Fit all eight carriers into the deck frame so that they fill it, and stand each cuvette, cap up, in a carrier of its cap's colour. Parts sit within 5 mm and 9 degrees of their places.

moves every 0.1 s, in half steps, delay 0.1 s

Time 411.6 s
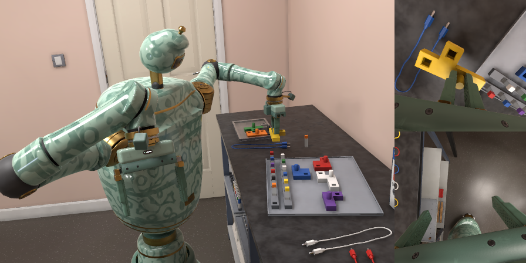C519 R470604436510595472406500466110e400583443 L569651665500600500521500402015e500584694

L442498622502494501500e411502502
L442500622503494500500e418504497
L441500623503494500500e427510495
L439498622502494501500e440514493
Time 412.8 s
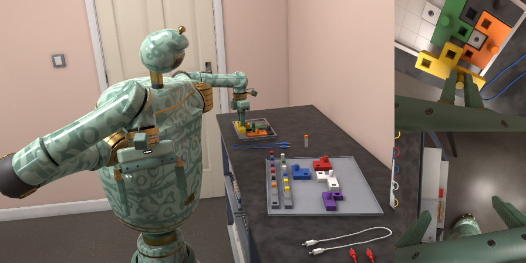C519 R470604436510595472406500466110e400583443 L541662719499600500530500405015e475595693

hold
L500500500
Le500508500
hold
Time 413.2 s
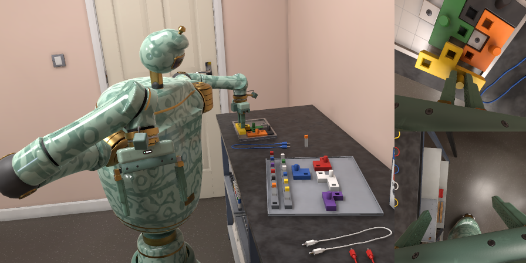C519 R469604436510595472406500466110e400583443 L541663719500600501530501405015e475596693

hold
L506502500500502500500
L508506499500504500500
L507510501
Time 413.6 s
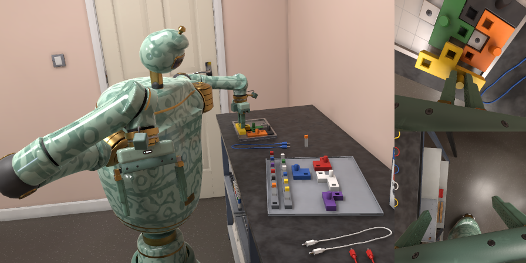C519 R469604436510595472406500466110e400583443 L541663719500600500529501404015e476597693

L504514501
L504512501
L504510501
L503508500
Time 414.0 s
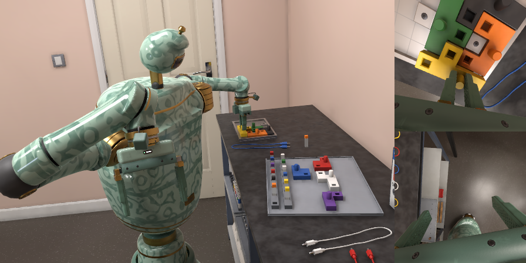C519 R469604436510595472406500466110e400583443 L543666720499600500528501404015e477598693

L503510500
L500512500
L498514499
hold
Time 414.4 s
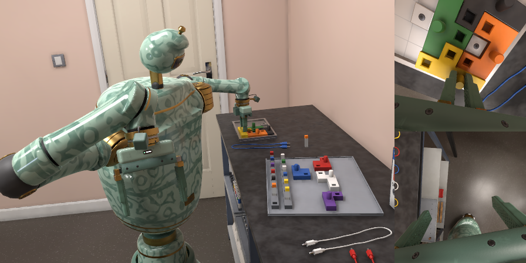C519 R469604436510595472406500466110e400583443 L543669720499600500528501404015e477599693

hold
L500502500
hold
L500502500500500500516
hold
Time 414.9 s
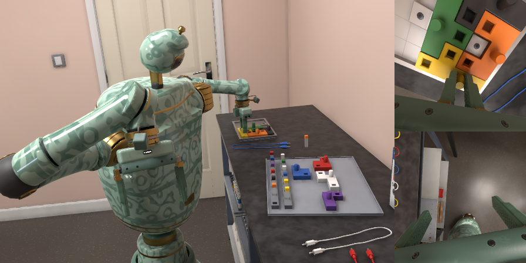C519 R469604436510595472406500466110e400583443 L543669719500600501528501404029e477599693

hold
hold
L500494500
L500472500e497488500
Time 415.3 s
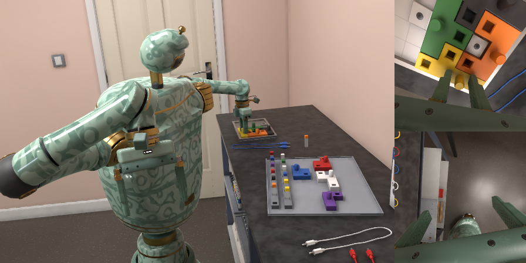C519 R469604436510595472406500466110e400583443 L543669719500600501528501404031e477599693

L501448496e497476500
L514436472e504462501
L533436444499500502509e516456503
L552456415e530462505
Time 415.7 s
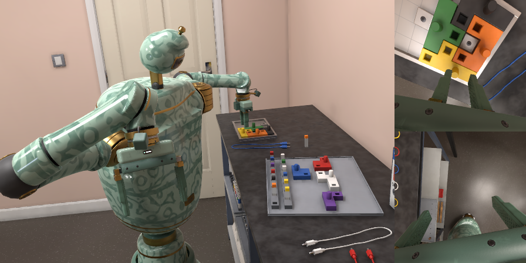C519 R469604436510595472406500466110e400583443 L546657714500600501528501404040e478592693

L562482395e547474507
L566496385e559482506
L565498382e567488505
L562500379e575490502
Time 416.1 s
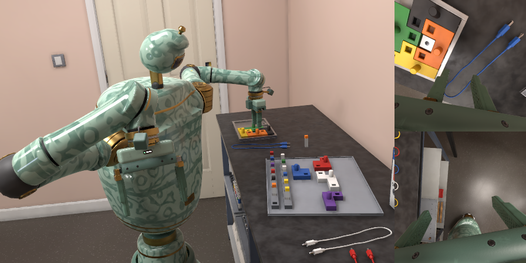C519 R470604436510595472406500466110e400583443 L560654691500600501528501404040e489588695

L558500381e581492499
L555500378e585498494
L551498377e590504488
L545500375e591510484
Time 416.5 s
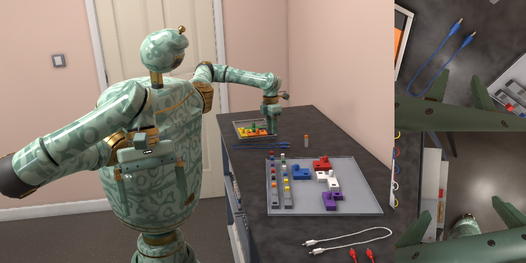C519 R469604436510595472406500466110e400583443 L573654666500600501528501404040e507587694

L539498372e595514476
L534498373e596518469
L528500370499500502500
L522500371
